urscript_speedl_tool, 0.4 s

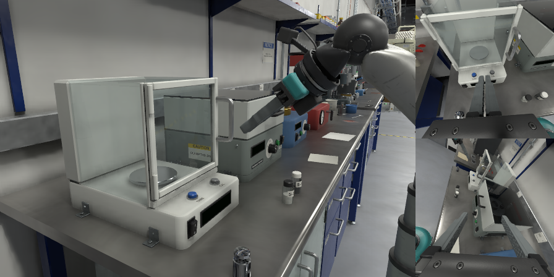R 391 -5 1044, -74 51 -44, -66 -41 63, 80. L 77 112 544, -60 63 49, 61 -4 79, 3. Camera 1238, 0 24 97, 100 1 0

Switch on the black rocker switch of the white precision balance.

speedl(in_tool([0.000, 0.000, 0.000, 0.00, 0.00, 0.00]), a=5) # right
rq_move(0) # right
speedl(in_tool([-0.146, -0.136, 0.108, 0.36, -0.07, -0.26]), a=5) # left
rq_move(255) # left
